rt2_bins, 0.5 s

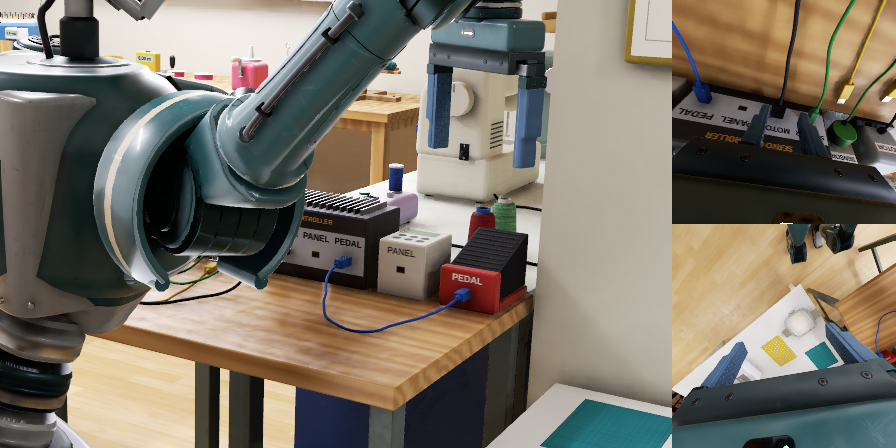R 324 -262 333, 0 0 -100, 0 100 0, 110. L 515 409 81, 31 15 -94, -42 91 0, 40. Base. Camera -414 -1045 501, 57 79 -23, 81 -58 3

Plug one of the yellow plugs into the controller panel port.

0 128 128 128 128 128 128 0 80 169 123 127 128 142 177 128 128 128
